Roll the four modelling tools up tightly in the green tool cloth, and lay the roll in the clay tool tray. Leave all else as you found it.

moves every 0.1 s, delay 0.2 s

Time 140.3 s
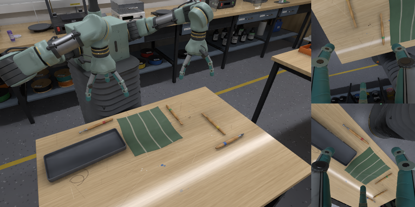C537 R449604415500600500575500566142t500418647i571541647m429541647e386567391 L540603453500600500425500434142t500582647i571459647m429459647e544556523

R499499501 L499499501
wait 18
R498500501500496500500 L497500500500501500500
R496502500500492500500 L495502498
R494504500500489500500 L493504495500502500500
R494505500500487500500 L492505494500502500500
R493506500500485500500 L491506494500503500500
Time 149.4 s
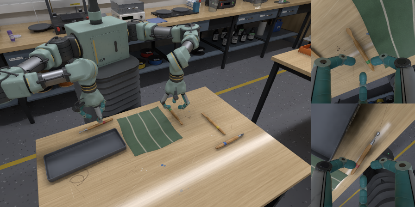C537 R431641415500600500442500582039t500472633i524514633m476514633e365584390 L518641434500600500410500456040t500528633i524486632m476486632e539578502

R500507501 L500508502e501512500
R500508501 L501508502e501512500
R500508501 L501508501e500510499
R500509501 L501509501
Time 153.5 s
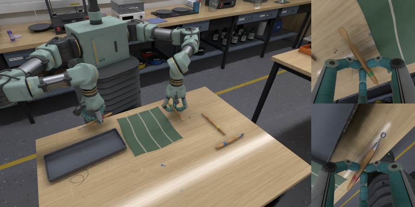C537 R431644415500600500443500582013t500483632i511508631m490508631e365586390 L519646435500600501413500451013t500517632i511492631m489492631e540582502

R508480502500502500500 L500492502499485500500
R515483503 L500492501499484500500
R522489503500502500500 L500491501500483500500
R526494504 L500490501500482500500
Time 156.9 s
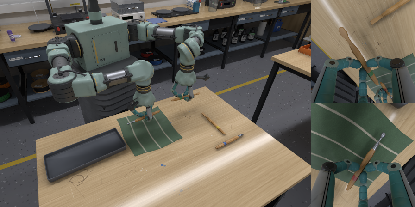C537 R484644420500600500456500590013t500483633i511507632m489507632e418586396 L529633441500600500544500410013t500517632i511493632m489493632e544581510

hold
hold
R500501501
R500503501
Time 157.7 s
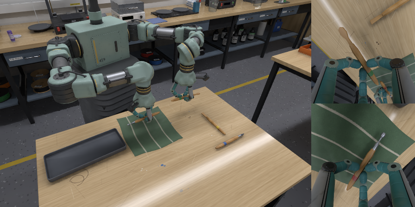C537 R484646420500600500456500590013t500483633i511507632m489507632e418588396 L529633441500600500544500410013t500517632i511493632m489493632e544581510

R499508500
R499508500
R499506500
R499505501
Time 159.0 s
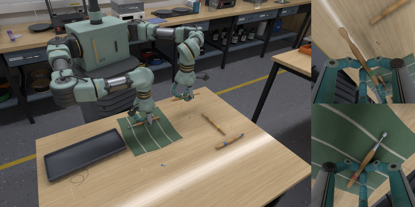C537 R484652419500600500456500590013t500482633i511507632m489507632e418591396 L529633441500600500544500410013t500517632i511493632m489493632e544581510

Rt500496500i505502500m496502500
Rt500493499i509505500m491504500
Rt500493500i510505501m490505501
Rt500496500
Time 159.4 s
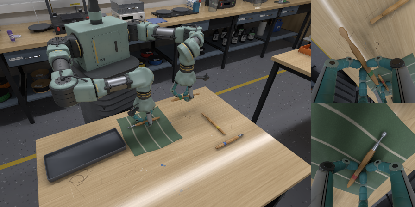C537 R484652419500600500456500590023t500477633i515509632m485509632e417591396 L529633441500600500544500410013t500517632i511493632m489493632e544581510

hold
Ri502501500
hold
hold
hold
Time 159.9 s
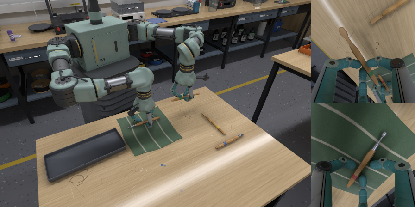C537 R484652419500600500456500590038t500473633i523513633m477513633e417591396 L529633441500600500544500410013t500517632i511493632m489493632e544581510

hold
R499492501
R499485500
R498477500
R496475500
R490476497 L494499498
R482480493 L488499495
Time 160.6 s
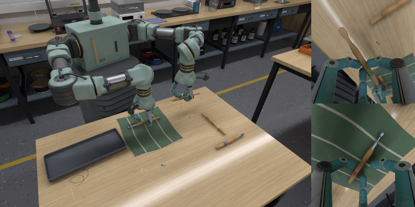C537 R484646419500600500456500590038t500473633i523513633m477513633e417586396 L529633441500600500544500410013t500517632i511493632m489493632e544581510

R474486490 L482499491
R470490488 L479499489
R468493487 L476500488
R466494486 L475501487
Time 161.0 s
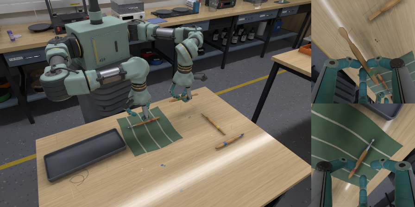C537 R477640416500600500456500590038t500473633i523513633m477513633e409583393 L525633439500600500544500410013t500517632i511493632m489493632e542582506

R465494486 L473501486
R465494486 L472500485
R466494487 L470500485
R466494487 L470500485
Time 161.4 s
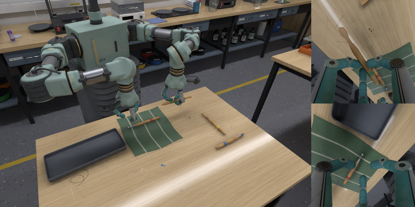C537 R465638411501600500456500590038t500473633i523513633m477513633e395581390 L516634433500600500544500410013t500517632i511493632m489493632e538582499

R467494487 L470501485
R468493487 L470500485
R470493488 L470500485
R471494489 L470500485e479505478
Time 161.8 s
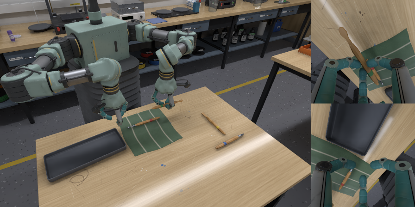C537 R452636405501600500456500590038t500473633i523513633m477513633e382580389 L504635427500600500544500410013t500517632i511493632m489493632e531583490

R474494490 L471500485e478507478
R476494491 L472500486e477505478
R480495492 L473501487
R483496494 L475502488
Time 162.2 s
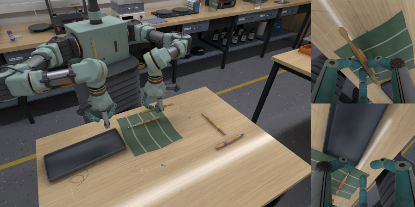C537 R441634401501600500456500590038t500473633i523513633m477513633e371579389 L493635421500600500544500410013t500517632i511493632m489493632e523584482

R489497497 L479505490
L483510492
L491514496
L496515499
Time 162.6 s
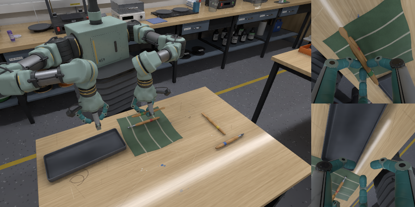C537 R435633398501600500456500590038t500473633i523513633m477513633e366579390 L484637416500600500544500410013t500517632i511493632m489493632e517585477

L500510501
hold
hold
hold
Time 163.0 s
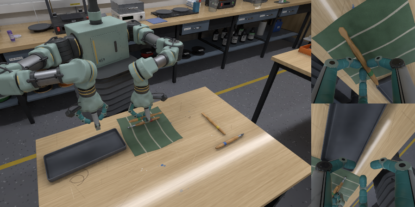C537 R436633398500600500456500590038t500473633i523513633m477513633e366579390 L482642415500600500544500410013t500517632i511493632m489493632e516588477

R500498501
hold
L501498503
hold
L501498503
hold
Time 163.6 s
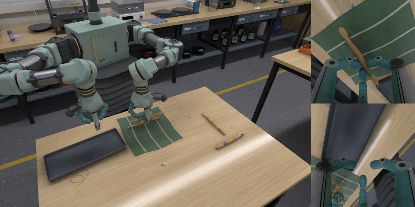C537 R436633398500600500456500590038t500473633i523513633m477513633e366579390 L483642415500600500544500410013t500517632i511493632m489493632e516588477

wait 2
L500501501
L500503500
L500505500
L500505500
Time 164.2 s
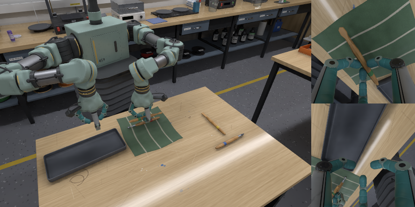C537 R436633398500600500456500590038t500473633i523513633m477513633e366579390 L483642415500600500544500410013t500517632i511493632m489493632e516589477

L500506500
L500507500
L500507500
L500507500
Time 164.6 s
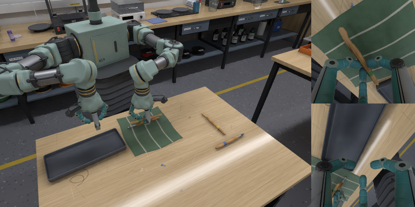C537 R436633398500600500456500590038t500473633i523513633m477513633e366579390 L483645414500600500544500410013t500517632i511493632m489493632e516590477

L499505500
L499504501
hold
L500500501
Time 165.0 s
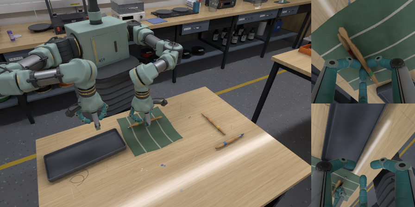C537 R436633398500600500456500590038t500473633i523513633m477513633e366579390 L483648414500600500544500410013t500517632i511493632m489493632e515592476

hold
hold
hold
Lt500498499i500502500m500502500
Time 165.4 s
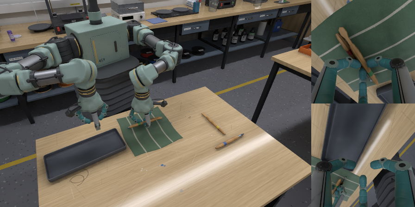C537 R436633398500600500456500590038t500473633i523513633m477513633e366579390 L483648414500600500544500410013t500517632i511493632m489493632e515592476

Lt500501500i499500500m501500500
Lt500502500i501499500m499499500
Lt500502500i503499500m497499500
Lt500503500i504498500m496498500
Lt500507500i509496500m491495500
Li509495501m490495501
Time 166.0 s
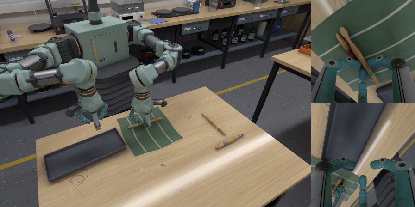C537 R436633398500600500456500590038t500473633i523513633m477513633e366579390 L483648414500600500544500410017t500520633i513492632m487492632e515592476

Li508496501
hold
Lm498499500
hold
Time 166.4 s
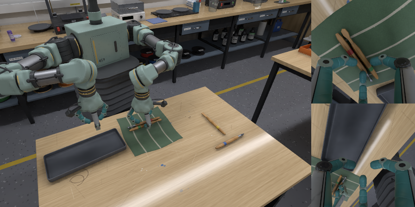C537 R436633398500600500456500590038t500473633i523513633m477513633e366579390 L483648414500600500544500410036t500526633i522487633m478487633e515592476

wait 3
L500492502
L500485502
L501479502500502500500
L502477502500504500500
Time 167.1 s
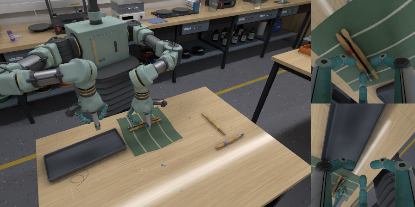C537 R436633398500600500456500590038t500473633i523513633m477513633e366579390 L483647414500600500544500410038t500527633i523487633m477486633e516591476

L507478503500509500500
L514479504500513500500
L522485506500517500500
L528491507500519500500
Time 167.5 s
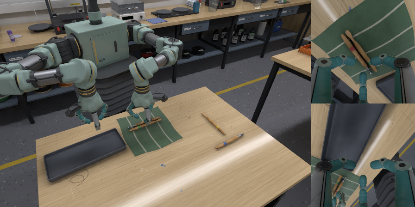C537 R435633398500600500456500590038t500473633i523513633m477513633e366579390 L484639414500600500537500407038t500527633i523487633m477486633e517585477

L531495508500520500500
L533496509500520500500
L534496509500521500500
L534496508500522500500
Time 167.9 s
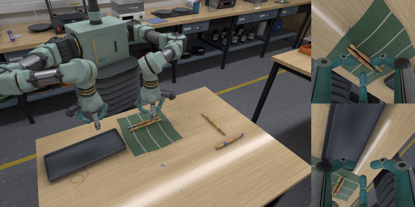C537 R436633398500600500456500590038t500473633i523513633m477513633e366579390 L494636416500600500513500401038t500527633i523487633m477486633e522581482

L535496508500522500500
L536495508500522500500
L536496508499522500500e511497511
L536495508499522500500e510498510
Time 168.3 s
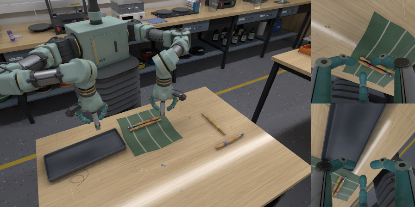C537 R436633398500600500456500590038t500473633i523513633m477513633e366579390 L507635419500600501485501401038t500527633i523487633m477486633e528578487

L535496509500522500500e509499511
L535496509500522500500
L534497508500522500500
L533497508500522500500
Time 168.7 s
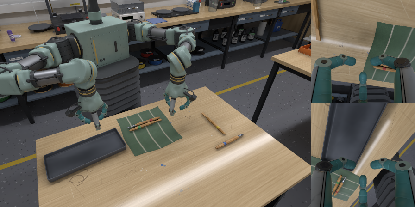C537 R436633398500600500456500590038t500473633i523513633m477513633e366579390 L521634421500600500458500409038t500527633i523487633m477486633e532577492

L533497508500521499500
L532496507499519499500
L530496506499518500500
L527496506500517500500
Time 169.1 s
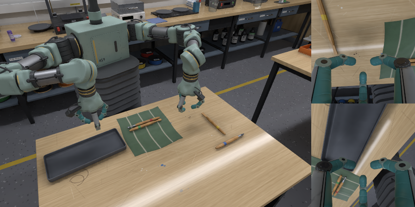C537 R436633398500600500456500590038t500473633i523513633m477513633e366579390 L534633424500600500434500425038t500527633i523487633m477486633e534575495

L525497507500516500500
L523497507500515500500
L521497506500513500500
L517497505500511500500
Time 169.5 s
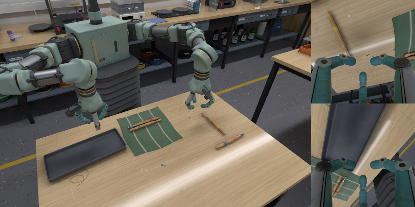C537 R436633398500600500456500590038t500473633i523513633m477513633e365579390 L544632425500600500419500441038t500527633i523487633m477486633e535574496

L510498504500507500500
hold
L501499503500501499500
hold
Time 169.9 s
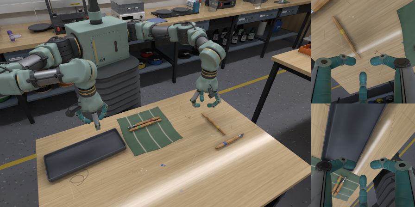C537 R436633398500600500456500590038t500473633i523513633m477513633e365579390 L550632427499600500412500452038t500527633i523487633m477486633e534574496

hold
hold
L500499504 B501500499
L500499508500499500500 B503500496
